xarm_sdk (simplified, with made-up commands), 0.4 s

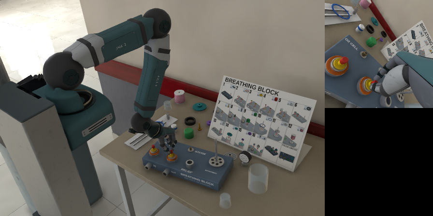R 385 -62 104, 0 -17 -98, 100 2 0, 1, tips 15 35 124, 16 57 125, 7 45 63. Base. Camera -354 -816 996, 58 61 -54, 66 -74 -12
arm.set_servo_cartesian([384.9, -61.7, 103.5, -179.9, 10.0, 91.4])
arm.set_gripper_position(10)
arm.move_thumb(14.9, 34.6, 124.4)
arm.move_index(15.9, 56.8, 125.4)
arm.move_middle(6.7, 44.6, 62.6)
base.move(0.0, 0.0, 0.0)

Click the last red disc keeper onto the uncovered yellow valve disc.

arm.set_servo_cartesian([385.0, -61.7, 101.5, -179.8, 10.1, 91.3])
arm.set_gripper_position(0)
arm.move_thumb(16.9, 42.6, 121.4)
arm.move_index(17.0, 49.2, 122.1)
arm.move_middle(6.6, 44.6, 62.5)
